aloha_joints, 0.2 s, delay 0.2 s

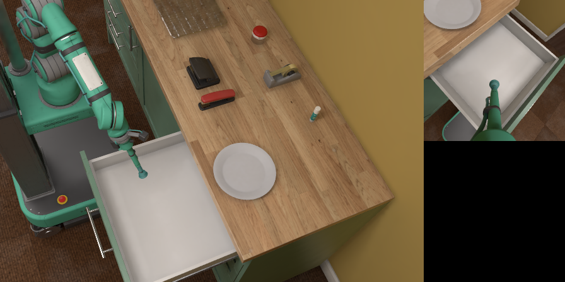R joints 76 -9 31 101 1 43 119, 225 -501 937, 21 -30 -93, -58 -80 13, 40. Torso joints 480. Camera 9 -1203 2485, 28 42 -87, 91 -40 10
[1.328, -0.163, 0.539, 1.771, 0.021, 0.755, 2.074, 1.00, 0.480]

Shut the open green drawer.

[1.551, -0.267, 0.557, 1.901, 0.137, 0.742, 1.835, 1.00, 0.482]
